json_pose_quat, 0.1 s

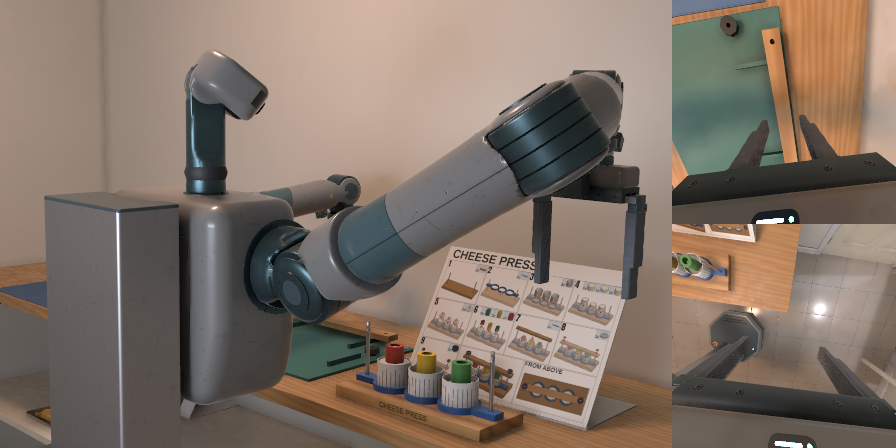R 352 -482 330, 0 0 -100, 0 -100 0, 128. L 775 436 100, 0 0 -100, 100 2 0, 58. Base. Camera -814 -1181 592, 69 71 -14, 72 -70 1
{"right": {"position": [0.352, -0.482, 0.330], "rotation": [0.001, -1.000, 0.000, 0.001], "gripper": 0.128}, "left": {"position": [0.775, 0.436, 0.100], "rotation": [0.000, 0.699, 0.715, 0.000], "gripper": 0.058}, "base": [0.000, 0.000, 0.000]}

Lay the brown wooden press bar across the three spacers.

{"right": {"rotation": [0.000, -1.000, 0.000, 0.000]}, "left": {"position": [0.775, 0.436, 0.065]}}
